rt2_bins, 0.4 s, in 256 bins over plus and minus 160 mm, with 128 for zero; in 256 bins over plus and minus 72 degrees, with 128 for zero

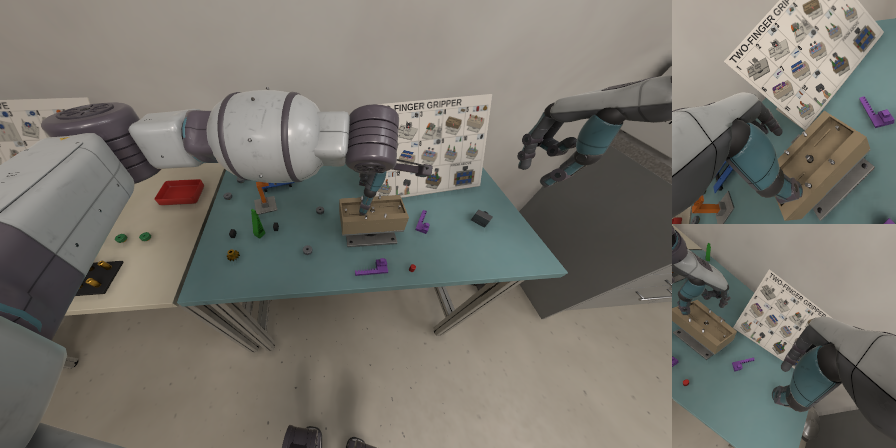R 614 -296 300, 0 0 -100, 90 43 0, 16, tips 21 33 154, 23 84 155, 9 54 93. L 654 16 146, 2 8 -100, -100 -1 -2, 58, tips 21 -5 153, 21 -113 155, 8 -54 93. Base. Head 11 51. Camera 203 15 559, 62 12 -77, 18 -98 0

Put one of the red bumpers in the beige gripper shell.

0 128 128 128 128 128 128 221 128 128 128 128 128 128 128 128 128 133 148 133 135 127 103 174 128 119 128 128 140 128 128 128 128 128 128 128 128 128
